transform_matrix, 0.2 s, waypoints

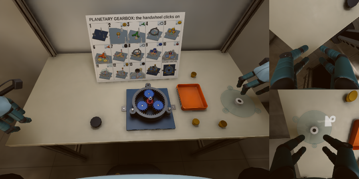R 424 -488 90, 1 0 -100, 3 100 0, 46, tips 19 -31 131, 19 31 131, -19 31 131, -19 -31 131. L 289 369 135, 0 0 -100, -65 -76 0, 28, tips 19 22 131, 19 -23 131, -19 -22 131, -19 21 131. Base. Head -1 56. Camera 123 -2 539, 56 -1 -83, -2 -100 0
right matrix: -1.000 0.025 0.005 0.424 0.025 1.000 0.004 -0.488 -0.005 0.004 -1.000 0.090; gripper: 0.046; thumb: 0.019 -0.031 0.131; index: 0.019 0.031 0.131; middle: -0.019 0.031 0.131; ring: -0.019 -0.031 0.131
left matrix: 0.757 -0.653 -0.001 0.289 -0.653 -0.757 -0.002 0.369 0.000 0.002 -1.000 0.135; gripper: 0.028; thumb: 0.019 0.022 0.131; index: 0.019 -0.023 0.131; middle: -0.019 -0.022 0.131; ring: -0.019 0.021 0.131
base: 0.000 0.000 0.000
head: -0.022 0.970

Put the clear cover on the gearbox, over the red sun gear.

right matrix: -1.000 0.025 0.006 0.424 0.025 1.000 0.004 -0.488 -0.006 0.004 -1.000 0.078; ring: -0.019 -0.032 0.131
left matrix: 0.757 -0.654 -0.001 0.289 -0.654 -0.757 -0.001 0.369 0.000 0.001 -1.000 0.135; ring: -0.019 0.022 0.131
